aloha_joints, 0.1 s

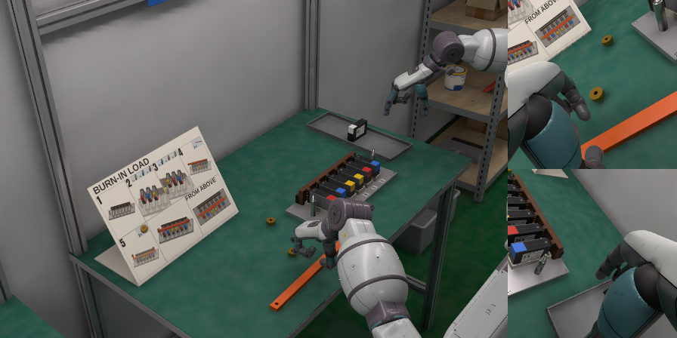R joints 126 103 -87 129 86 -61 13, 521 -476 186, 0 0 -100, 97 25 0, 72, tips 21 -5 154, 21 120 155, 9 55 92. L joints 68 55 -41 128 47 -78 38, 642 195 39, 0 0 -100, -95 31 0, 24, tips 24 -27 134, 25 -88 135, 9 -54 93. Torso joints 401. Base. Camera 289 1453 1176, 32 -78 -54, -93 -36 -3
[1.188, 0.966, -0.722, 2.233, 0.815, -1.363, 0.666, 0.20, 0.024, -0.027, 0.134, 0.025, -0.088, 0.135, 0.009, -0.054, 0.093, 2.205, 1.802, -1.526, 2.252, 1.509, -1.070, 0.231, 0.60, 0.021, -0.005, 0.154, 0.021, 0.120, 0.155, 0.009, 0.055, 0.092, 0.401, 0.000, 0.000, 0.000]

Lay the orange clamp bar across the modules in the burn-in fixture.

[1.156, 0.961, -0.734, 2.219, 0.779, -1.331, 0.663, 0.20, 0.024, -0.027, 0.134, 0.025, -0.088, 0.135, 0.009, -0.054, 0.093, 2.205, 1.802, -1.525, 2.252, 1.510, -1.070, 0.230, 0.60, 0.021, -0.005, 0.154, 0.021, 0.120, 0.155, 0.009, 0.054, 0.092, 0.401, 0.000, 0.000, 0.000]
